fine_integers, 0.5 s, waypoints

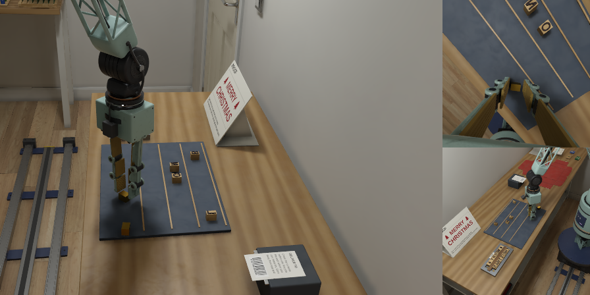R 599 -37 51, 0 0 -100, -8 -100 0, 37. Base. Camera -247 -744 820, 77 40 -51, 50 -86 7
59858,-3713,5126,31371,-1273,-50,3657,0,0,0

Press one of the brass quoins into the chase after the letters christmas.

59838,-3706,4537,31378,-1268,-38,1753,2,0,0
